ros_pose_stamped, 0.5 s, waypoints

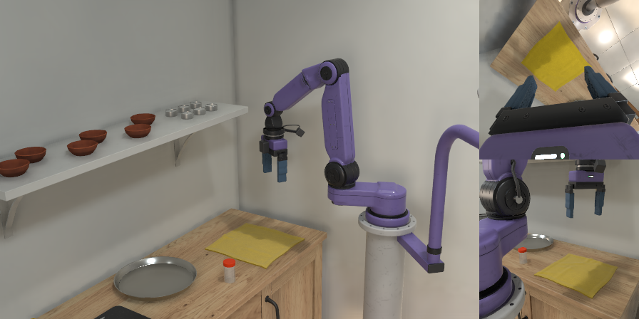R 276 -271 254, 0 0 -100, -24 97 0, 94. Camera 663 1489 896, -15 -94 -31, -99 16 -3
pose: {position: {x: 0.2759, y: -0.2709, z: 0.2538}, orientation: {x: 0.123, y: -0.992, z: 0.000, w: 0.000}}
gripper: {position: 0.0940}

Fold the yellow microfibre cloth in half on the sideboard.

pose: {position: {x: 0.3058, y: -0.2621, z: 0.1872}, orientation: {x: 0.258, y: -0.966, z: 0.001, w: -0.001}}
